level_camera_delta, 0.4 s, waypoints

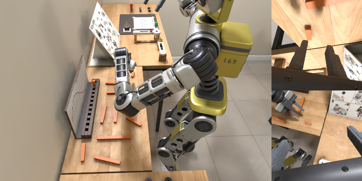R 85 392 1082, -51 82 -27, -47 -1 88, 110. L -46 688 898, 10 84 53, -90 -15 41, 34. Base. Camera 769, 0 69 72, 100 0 0

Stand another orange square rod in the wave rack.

L520517516518483478500 B500500500
